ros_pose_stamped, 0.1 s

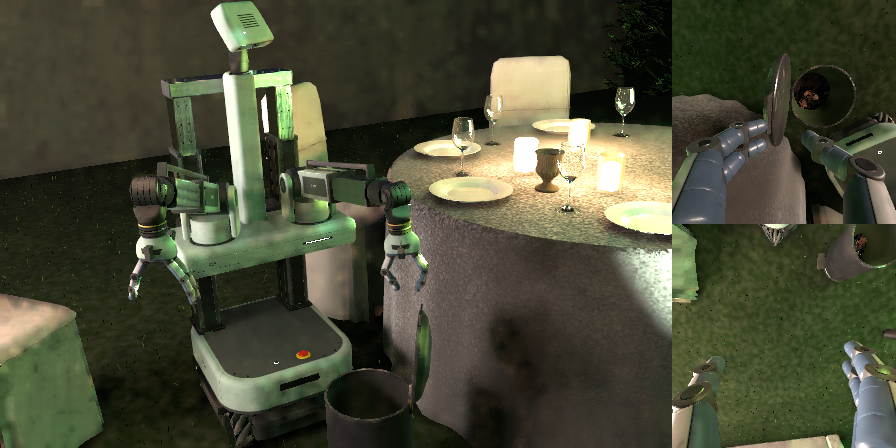R 619 -437 789, 0 0 -100, 58 81 0, 126, tips 0 -75 146, 12 74 147, -12 74 147. L 679 166 687, 7 8 -99, -58 -81 -11, 37, tips 0 27 145, 12 -27 146, -12 -27 146. Camera 1989 -645 1430, -85 40 -35, 44 90 -5
right_pose: {position: {x: 0.6186, y: -0.4370, z: 0.7895}, orientation: {x: 0.306, y: 0.952, z: 0.000, w: 0.001}}
right_gripper: {position: 0.1261}
right_thumb: {thumb_x: 0.0000, thumb_y: -0.0749, thumb_z: 0.1456}
right_index: {index_x: 0.0115, index_y: 0.0736, index_z: 0.1467}
right_middle: {middle_x: -0.0115, middle_y: 0.0736, middle_z: 0.1467}
left_pose: {position: {x: 0.6788, y: 0.1659, z: 0.6872}, orientation: {x: -0.951, y: 0.304, z: -0.021, w: 0.049}}
left_gripper: {position: 0.0372}
left_thumb: {thumb_x: 0.0000, thumb_y: 0.0274, thumb_z: 0.1451}
left_index: {index_x: 0.0115, index_y: -0.0266, index_z: 0.1464}
left_middle: {middle_x: -0.0115, middle_y: -0.0272, middle_z: 0.1464}

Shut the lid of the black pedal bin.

right_pose: {position: {x: 0.6185, y: -0.4370, z: 0.7895}, orientation: {x: 0.306, y: 0.952, z: 0.000, w: 0.001}}
left_pose: {position: {x: 0.6966, y: 0.1895, z: 0.6513}, orientation: {x: -0.950, y: 0.307, z: -0.018, w: 0.049}}
left_gripper: {position: 0.0377}
left_thumb: {thumb_x: 0.0000, thumb_y: 0.0278, thumb_z: 0.1452}
left_index: {index_x: 0.0115, index_y: -0.0270, index_z: 0.1465}
left_middle: {middle_x: -0.0115, middle_y: -0.0269, middle_z: 0.1456}
